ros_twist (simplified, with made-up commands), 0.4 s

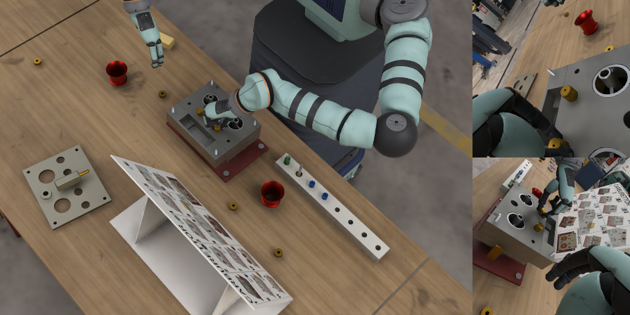R 475 -173 966, -1 1 -100, 36 93 0, 54, tips 13 6 105, 18 73 105, 3 72 105. L 478 61 912, 0 0 -100, -71 71 0, 4, tips 15 -27 104, 13 -48 105, 6 -37 52. Base. Camera 1048 630 2143, -38 -33 -86, -73 68 6

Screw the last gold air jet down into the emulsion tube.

right_twist: {linear: {x: 0.000, y: 0.000, z: 0.000}, angular: {x: 0.00, y: 0.00, z: 0.00}}
right_gripper: {position: 0.054}
right_thumb: {thumb_x: 0.000, thumb_y: 0.000, thumb_z: 0.000}
right_index: {index_x: 0.000, index_y: 0.000, index_z: 0.000}
right_middle: {middle_x: 0.000, middle_y: 0.000, middle_z: 0.000}
left_twist: {linear: {x: -0.002, y: -0.002, z: 0.000}, angular: {x: 0.00, y: 0.00, z: -0.20}}
left_gripper: {position: 0.000}
left_thumb: {thumb_x: 0.000, thumb_y: 0.000, thumb_z: 0.000}
left_index: {index_x: 0.000, index_y: 0.000, index_z: 0.000}
left_middle: {middle_x: 0.000, middle_y: 0.000, middle_z: 0.000}
cmd_vel: {linear: {x: 0.000, y: 0.000}, angular: {z: 0.000}}
